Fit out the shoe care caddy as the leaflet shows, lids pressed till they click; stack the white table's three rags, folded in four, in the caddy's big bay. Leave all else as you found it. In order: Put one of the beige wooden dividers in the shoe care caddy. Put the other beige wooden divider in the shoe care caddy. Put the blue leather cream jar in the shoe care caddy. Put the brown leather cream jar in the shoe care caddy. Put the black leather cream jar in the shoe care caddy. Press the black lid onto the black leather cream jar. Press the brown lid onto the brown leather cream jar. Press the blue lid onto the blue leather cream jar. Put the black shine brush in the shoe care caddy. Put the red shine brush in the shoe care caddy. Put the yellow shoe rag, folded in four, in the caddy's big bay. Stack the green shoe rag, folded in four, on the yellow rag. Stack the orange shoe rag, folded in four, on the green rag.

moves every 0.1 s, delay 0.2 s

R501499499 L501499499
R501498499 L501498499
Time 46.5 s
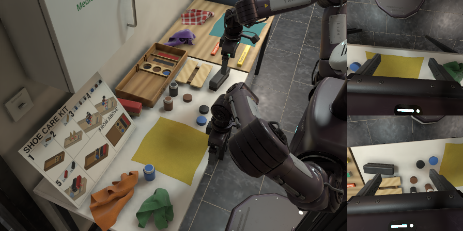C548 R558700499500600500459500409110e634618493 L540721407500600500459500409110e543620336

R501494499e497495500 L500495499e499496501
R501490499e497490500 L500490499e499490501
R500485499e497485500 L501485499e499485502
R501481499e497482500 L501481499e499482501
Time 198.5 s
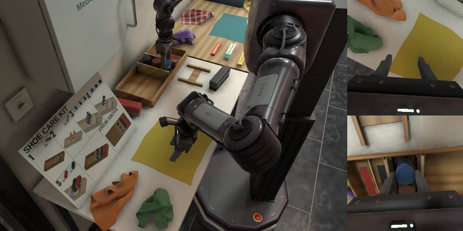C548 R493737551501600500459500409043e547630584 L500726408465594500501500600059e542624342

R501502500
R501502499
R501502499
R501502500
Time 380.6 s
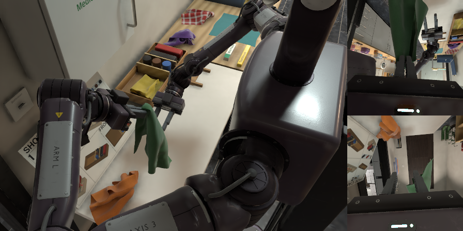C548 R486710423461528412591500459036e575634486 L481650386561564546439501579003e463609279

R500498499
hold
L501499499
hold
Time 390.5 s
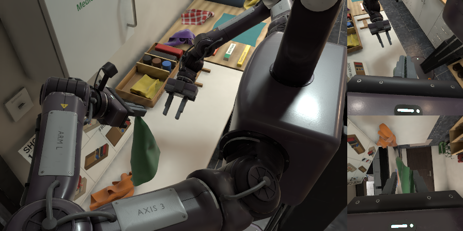C548 R499700428464546419591500459036e590623487 L481649387562564544560497420002e466593279

hold
hold
hold
hold
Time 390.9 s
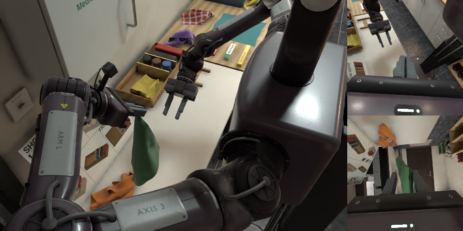C548 R499700428464546419591500459036e590623487 L481649387562564544560497420002e466593279

hold
hold
hold
hold
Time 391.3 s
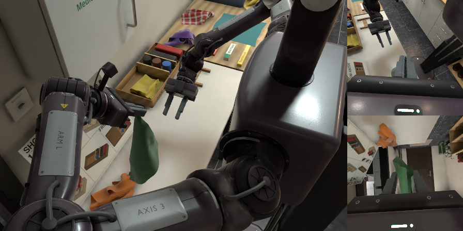C548 R499700428464546419591500459036e590623487 L481649387562564544560497420002e466593279

hold
hold
hold
hold
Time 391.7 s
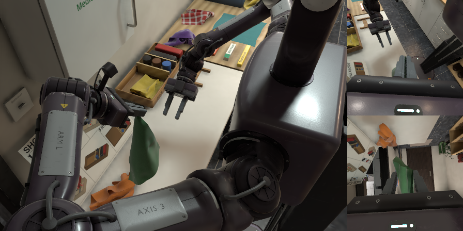C548 R499700428464546419591500459036e590623487 L481649387562564544560497420002e466593279

hold
hold
hold
hold
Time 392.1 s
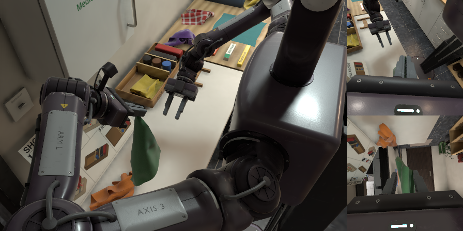C548 R499700428464546419591500459036e590623487 L481649387562564544560497420002e466593279

hold
hold
hold
hold
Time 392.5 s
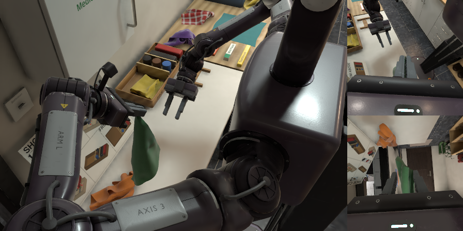C548 R499700428464546419591500459036e590623487 L481649387562564544560497420002e466593279

hold
hold
hold
hold
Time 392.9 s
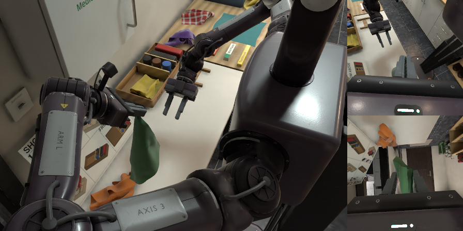C548 R499700428464546419591500459036e590623487 L481649387562564544560497420002e466593279

hold
hold
hold
hold
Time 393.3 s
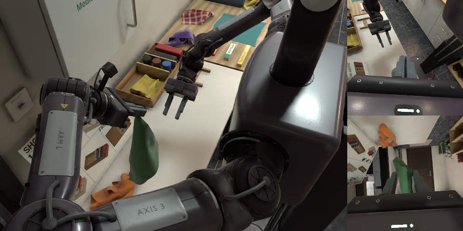C548 R499700428464546419591500459036e590623487 L481649387562564544560497420002e466593279

hold
hold
hold
hold
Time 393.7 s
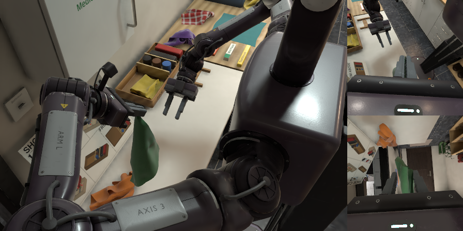C548 R499700428464546419591500459036e590623487 L481649387562564544560497420002e466593279

hold
hold
hold
hold
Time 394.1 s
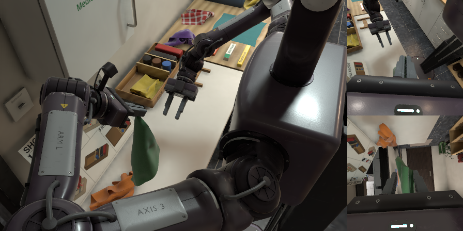C548 R499700428464546419591500459036e590623487 L481649387562564544560497420002e466593279

hold
hold
hold
hold
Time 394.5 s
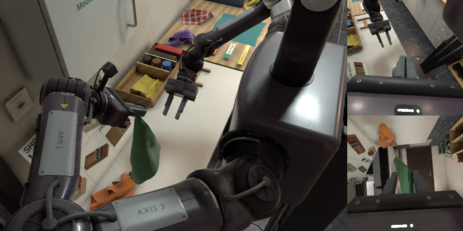C548 R499700428464546419591500459036e590623487 L481649387562564544560497420002e466593279

hold
hold
hold
hold
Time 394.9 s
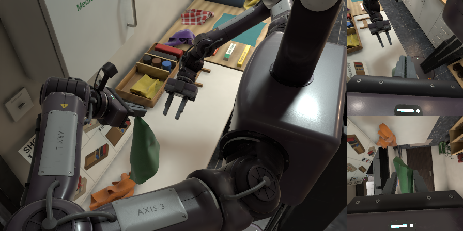C548 R499700428464546419591500459036e590623487 L481649387562564544560497420002e466593279

hold
hold
hold
hold
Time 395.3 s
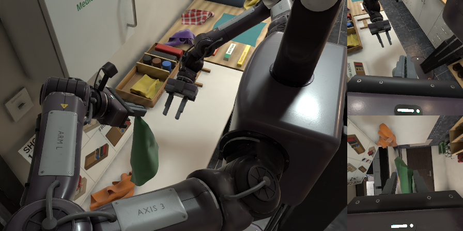C548 R499700428464546419591500459036e590623487 L481649387562564544560497420002e466593279

hold
hold
hold
hold
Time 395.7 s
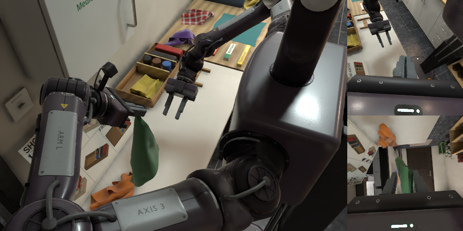C548 R499700428464546419591500459036e590623487 L481649387562564544560497420002e466593279

hold
hold
hold
hold
